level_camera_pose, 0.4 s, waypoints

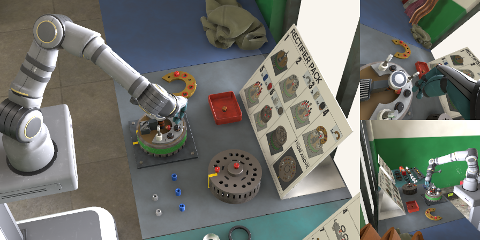R -32 1165 990, 0 100 0, 62 0 79, 0, tips 13 54 95, 18 35 102, 4 28 96. Base. Camera 1279, -2 76 65, 100 2 0
R492791497500600500562500579000t500500500i500500500m500500500 B500500500

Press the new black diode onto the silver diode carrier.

R492793498500600500562500579000t505512490i496490493m499501500
